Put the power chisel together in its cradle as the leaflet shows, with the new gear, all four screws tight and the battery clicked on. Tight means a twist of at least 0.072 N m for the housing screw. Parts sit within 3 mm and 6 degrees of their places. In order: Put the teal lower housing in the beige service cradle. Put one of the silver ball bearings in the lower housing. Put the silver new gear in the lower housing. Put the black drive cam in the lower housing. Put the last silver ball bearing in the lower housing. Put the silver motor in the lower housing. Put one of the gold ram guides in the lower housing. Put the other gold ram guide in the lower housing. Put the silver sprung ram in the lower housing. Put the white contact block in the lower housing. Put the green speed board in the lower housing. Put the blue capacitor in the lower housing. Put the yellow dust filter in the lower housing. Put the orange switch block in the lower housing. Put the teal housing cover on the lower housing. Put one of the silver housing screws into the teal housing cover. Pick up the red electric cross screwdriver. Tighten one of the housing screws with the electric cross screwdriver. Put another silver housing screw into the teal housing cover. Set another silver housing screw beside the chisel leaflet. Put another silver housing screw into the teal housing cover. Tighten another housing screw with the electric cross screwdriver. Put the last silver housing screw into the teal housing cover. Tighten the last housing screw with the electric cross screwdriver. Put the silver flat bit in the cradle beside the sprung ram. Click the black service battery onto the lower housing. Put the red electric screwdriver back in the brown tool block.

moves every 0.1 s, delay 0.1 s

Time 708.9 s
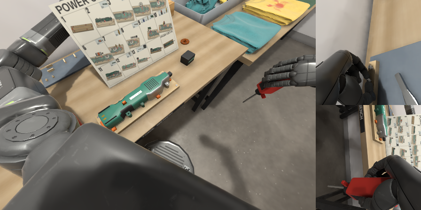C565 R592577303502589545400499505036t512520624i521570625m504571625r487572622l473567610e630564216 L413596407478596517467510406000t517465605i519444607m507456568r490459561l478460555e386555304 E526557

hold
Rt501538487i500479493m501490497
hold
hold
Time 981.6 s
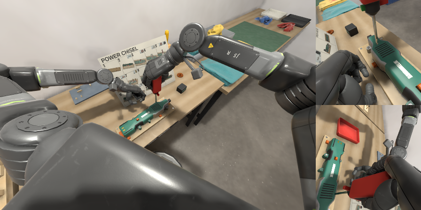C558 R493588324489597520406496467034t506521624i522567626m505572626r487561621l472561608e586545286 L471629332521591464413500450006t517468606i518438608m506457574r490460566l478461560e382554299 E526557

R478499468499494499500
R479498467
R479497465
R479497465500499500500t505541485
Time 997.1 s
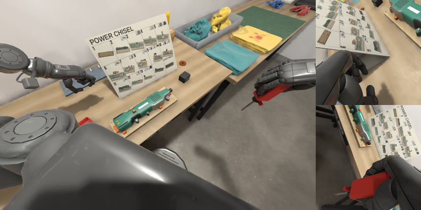C560 R593576306502598521404497526034t505521624i522567626m505572626r487561622l472561608e633553223 L415595325500600500423500436013t517472606i518433607m506457574r490460566l478461560e373530240 E526557

R500513500e502524505 L500514500e504521498
R501505500e502519505 L500507500e503517497
hold
hold
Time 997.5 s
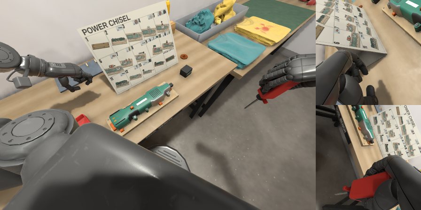C561 R592573303502598522404497526034t505521624i522567626m505572626r487561622l472561608e632554222 L414592322500600500424500436013t517472606i518433607m506457574r490460566l478461560e373530236 E526557

hold
hold
L496502511501502501500
L490504522502503502500
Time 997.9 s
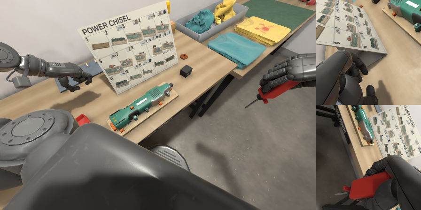C561 R592573303502598522403497526034t505521624i522567626m505572626r487561622l472561608e632554222 L413592324500600501423500436013t517472606i518433607m506457574r490460566l478461560e372530238 E526557

L483504533503504502500
L479503539504505503500
L481503544504506503500
L485505546504507503500
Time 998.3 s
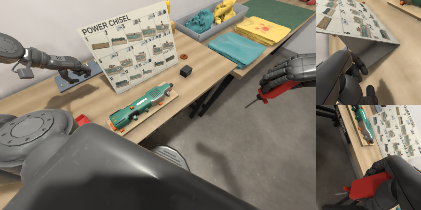C561 R592573303502598521404497526034t505521624i522567626m505572626r487561622l472561608e633554222 L404594342496600506418500443013t517472606i518433607m506457574r490460566l478461560e370535251 E526557

L492505547504509503500
L498504548504510503500
L501504548504511503500
L503505546504511502500
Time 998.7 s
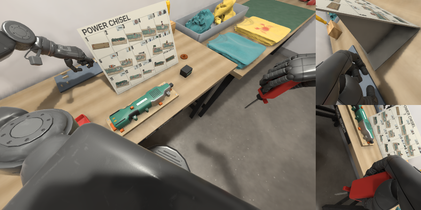C561 R592573303502598521404497526034t505521624i522567626m505572626r487561622l472561608e633554222 L402596359494599511411500454013t517472606i518433607m506457574r490460566l478461560e370541270 E526557

L508508545504511501500
L515511543504511501500
L522513539503511500500
L526513536502512499500
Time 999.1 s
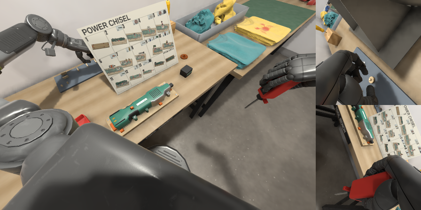C561 R592573303502598521404497526034t505521624i522567626m505572626r487561622l472561608e633554222 L408601378496599516405501469013t517472606i518433607m506457574r490460566l478461560e376547290 E526557

L528512534501512498500
L529511534501512498500
L531512533501512498500
L533514530501512499500
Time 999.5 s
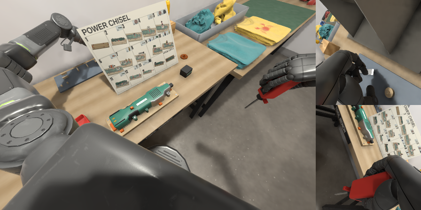C561 R592573303502598521404497526034t505521624i522567626m505572626r487561622l472561608e632554221 L421608394503599517401505489013t517472606i518433607m506457574r490460566l478461560e388554308 E526557

L526511521500509500500
L517505513500506500500
L507501505501503500500
L502499500
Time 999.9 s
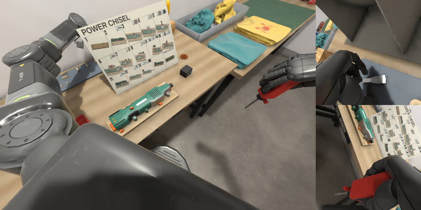C561 R592573303502598521403497526034t505521624i522567626m505572626r487561622l472561608e632554221 L427610399505598517400506497013t517472606i518433607m506457574r490460566l478461560e398557318 E526557

hold
hold
hold
hold
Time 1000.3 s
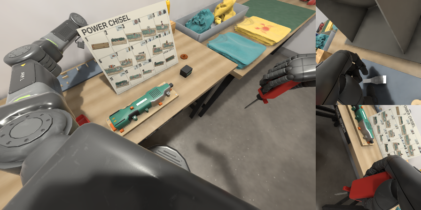C561 R592573303502598521404497526034t505521624i522567626m505572626r487561622l472561608e632554221 L427610399505598517400505497013t517472606i518433607m506457574r490460566l478461560e398557318 E526557

hold
L500498498
hold
hold
hold
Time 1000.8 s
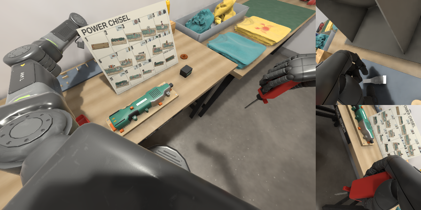C561 R592573303502598521403497526034t505521624i522567626m505572626r487561622l472561608e632554221 L427610399505598517400505497013t517472606i518433607m506457574r490460566l478461560e398557318 E526557

L505503505
L510507510
L511509510
L507508506
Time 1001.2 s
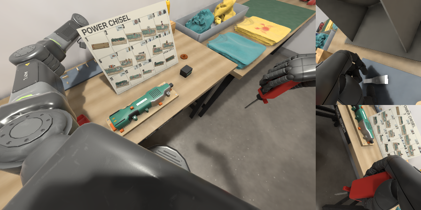C561 R592573303502598521404497526034t505521624i522567626m505572626r487561622l472561608e632554221 L430612402505598517400506497013t517472606i518433607m506457574r490460566l478461560e403559321 E526557

L503506501
L501504499
L499502499
L500501499
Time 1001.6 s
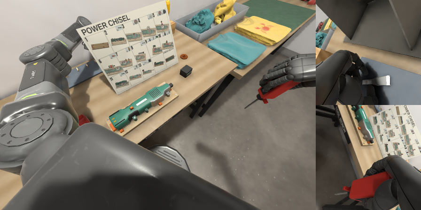C561 R592573303502598521404497526034t505521624i522567626m505572626r487561622l472561608e632554221 L431616403505598517400505497013t517472606i518433607m506457574r490460566l478461560e404560322 E526557

hold
hold
L500500499
L500501499
hold
L500501499t500501501
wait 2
Lt500496501i500504500
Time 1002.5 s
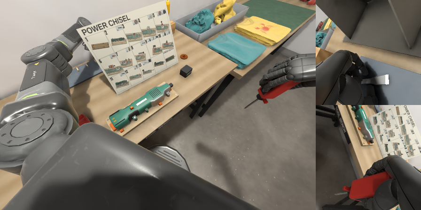C561 R592573303502598521404497526034t505521624i522567626m505572626r487561622l472561608e632554222 L430616403505598517400505496012t517472606i518433607m506457574r490460566l478461560e404560322 E526557

hold
Li500504501
Li500505500
Lt501498500
Lt501498500i501505500
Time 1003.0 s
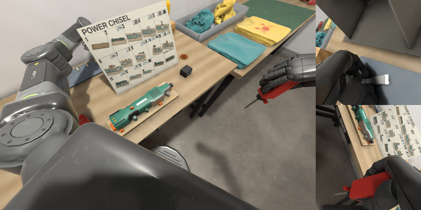C561 R592573303502598521404497526034t505521624i522567626m505572626r487561622l472561608e632554222 L430616403505598517400505496005t517468606i518439608m506457574r490460566l478461560e404560322 E526557

Lt501497500i501505500
Lt500497501
Lt500497501i500504501
Lt500501500i499500500
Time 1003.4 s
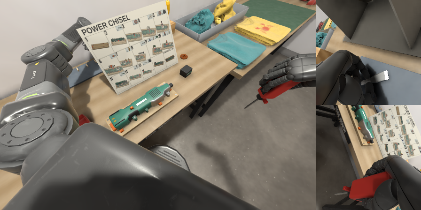C561 R592573303502598521404497526034t505521624i522567626m505572626r487561622l472561608e632554222 L430616403505598517400505496001t517466606i519444608m506457574r490460566l478461560e404560322 E526557

Lt500499499i500502499m500500499r500500499l501500499
Lt501497498i501503498m500500497r500500497l501500497
hold
Lt501496499i501504499m500500497r500500497l501500497
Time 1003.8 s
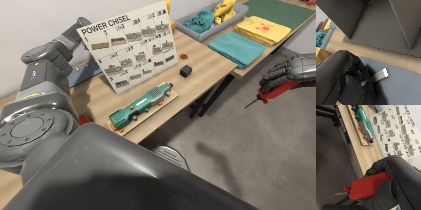C561 R592573303502598521404497526034t505521624i522567626m505572626r487561622l472561608e632554221 L431616403505598517400506496000t518465605i519444607m506457572r490460564l479461557e404560322 E526557

Lm500500497r500500497l500500498
Li500504499m500500497l500500498
Lt500496499m500500497r500500497l500500498
hold
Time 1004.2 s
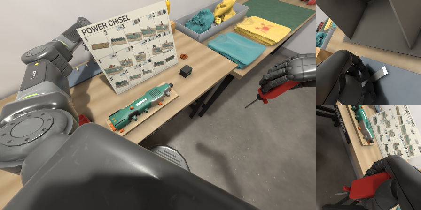C561 R592573303502598521404497526034t505521624i522567626m505572626r487561622l472561608e632554221 L431616403505598517400506497000t518465606i519445607m506456568r490460560l479460554e404560322 E526557

Li501505498m500500497r500499497l500499498
hold
L499500499m500500497r500499498l500499498
L500498499
L499496499m500499498r500499498l500499499
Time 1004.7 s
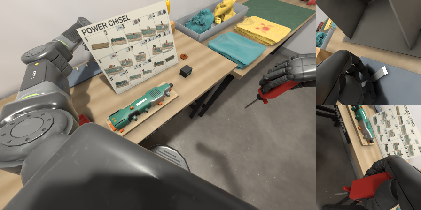C561 R592573303502598521404497526034t505521624i522567626m505572626r487561622l472561608e632554221 L430616403505598517400506497000t518465606i519445607m506456565r490459558l479459552e404560322 E526557

L499493498
L499492498t499497499i500503499r500499499
Lt499498499i500502499m500500502r500500501l500500501
R500498498 Lm500500503r500500502l500501502
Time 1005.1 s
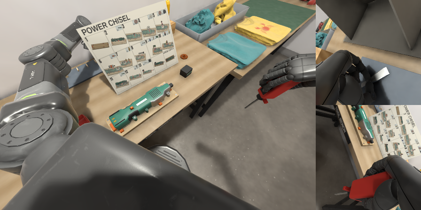C561 R592573303502598521404497526034t505521624i522567626m505572626r487561622l472561608e632554221 L430614403505598517400505497000t517465606i519445608m506455563r490458556l478458551e404559322 E526557

Lm500500503r500500503l500501503
Li501503498m500500503r500500502
L499496498
L497491496e496493498
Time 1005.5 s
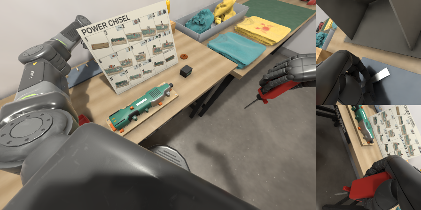C561 R592573303502598521404497526034t505521624i522567626m505572626r487561622l472561608e632554221 L430614403505598517400505497000t517465606i519445608m506456567r490458559l478459554e403559321 E526557

L493488493500499500500
L490487489499498500500
Rt506541485i498477491m501484495 L487489485497496500500
L486489484497495500500
